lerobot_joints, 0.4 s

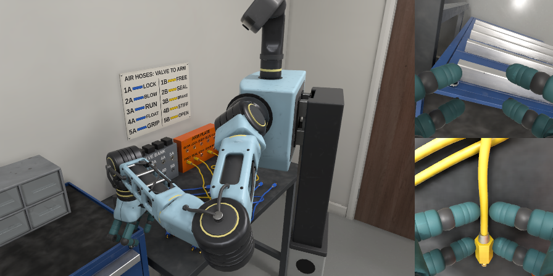R joints 14 61 -31 48 77 -61 -78, 352 -613 812, 0 -1 -100, 63 77 -1, 6, tips 19 -10 109, 19 12 109, -19 15 109, -19 -15 109. L joints -39 64 33 135 69 -97 -62, 302 371 1030, 0 0 -100, 0 100 0, 34, tips 19 25 110, 19 -25 109, -19 -25 109, -19 25 110. Torso joints 832. Base. Camera -104 859 1549, 36 -86 -37, -93 -38 -2
{"right_j1.pos": 14.4, "right_j2.pos": 61.0, "right_j3.pos": -31.3, "right_j4.pos": 48.0, "right_j5.pos": 76.7, "right_j6.pos": -60.9, "right_j7.pos": -77.6, "right_grip.pos": 6, "right_thumb_x.pos": 18.6, "right_thumb_y.pos": -10.4, "right_thumb_z.pos": 108.8, "right_index_x.pos": 18.6, "right_index_y.pos": 12.0, "right_index_z.pos": 108.6, "right_middle_x.pos": -18.6, "right_middle_y.pos": 15.0, "right_middle_z.pos": 108.7, "right_ring_x.pos": -18.6, "right_ring_y.pos": -14.9, "right_ring_z.pos": 108.8, "left_j1.pos": -39.3, "left_j2.pos": 64.1, "left_j3.pos": 32.6, "left_j4.pos": 134.8, "left_j5.pos": 69.1, "left_j6.pos": -97.1, "left_j7.pos": -61.9, "left_grip.pos": 30, "left_thumb_x.pos": 18.6, "left_thumb_y.pos": 25.1, "left_thumb_z.pos": 109.6, "left_index_x.pos": 18.6, "left_index_y.pos": -25.1, "left_index_z.pos": 109.4, "left_middle_x.pos": -18.6, "left_middle_y.pos": -25.1, "left_middle_z.pos": 109.4, "left_ring_x.pos": -18.6, "left_ring_y.pos": 25.1, "left_ring_z.pos": 109.5, "t1.pos": 831.6, "forward.pos": 0.0, "left.pos": 0.0, "turn_left.pos": 0.0}

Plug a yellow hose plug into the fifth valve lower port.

{"right_j1.pos": 14.9, "right_j2.pos": 60.4, "right_j3.pos": -31.4, "right_j4.pos": 47.0, "right_j5.pos": 76.5, "right_j6.pos": -61.0, "right_j7.pos": -78.1, "right_grip.pos": 0, "right_thumb_x.pos": 18.6, "right_thumb_y.pos": -6.5, "right_thumb_z.pos": 107.2, "right_index_x.pos": 18.6, "right_index_y.pos": 8.1, "right_index_z.pos": 106.9, "right_middle_x.pos": -18.6, "right_middle_y.pos": 11.4, "right_middle_z.pos": 106.8, "right_ring_x.pos": -18.6, "right_ring_y.pos": -11.7, "right_ring_z.pos": 106.9, "left_j1.pos": -39.1, "left_j2.pos": 64.2, "left_j3.pos": 32.5, "left_j4.pos": 134.8, "left_j5.pos": 69.2, "left_j6.pos": -97.1, "left_j7.pos": -61.7, "left_grip.pos": 31, "left_thumb_x.pos": 18.6, "left_thumb_y.pos": 25.6, "left_thumb_z.pos": 109.5, "left_index_x.pos": 18.6, "left_index_y.pos": -25.5, "left_index_z.pos": 109.5, "left_middle_x.pos": -18.6, "left_middle_y.pos": -25.8, "left_middle_z.pos": 109.8, "left_ring_x.pos": -18.6, "left_ring_y.pos": 25.7, "left_ring_z.pos": 109.8, "t1.pos": 831.4, "forward.pos": 0.1, "left.pos": -0.1, "turn_left.pos": 0.0}
